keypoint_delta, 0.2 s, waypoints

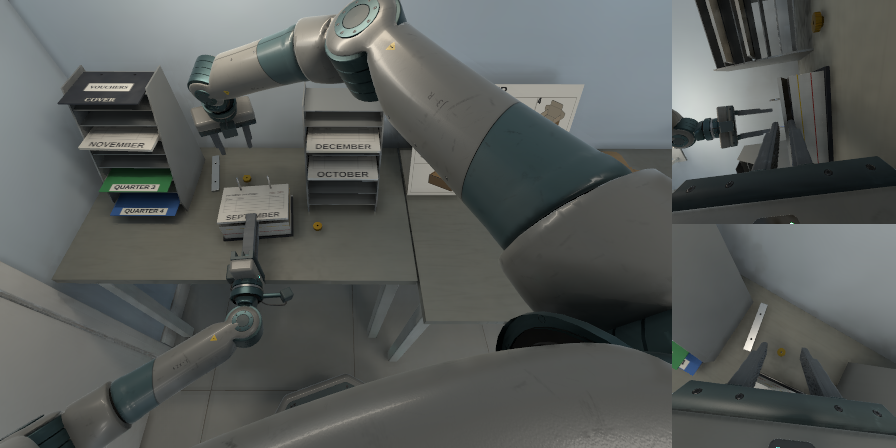R -271 572 641, -14 93 35, 93 -1 37, 61. L -206 631 432, -9 0 100, 0 100 0, 17. Base. Camera 715, 0 83 56, 100 0 0

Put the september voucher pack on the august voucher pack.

R500500500 L502500484500500500500500500 B500500500
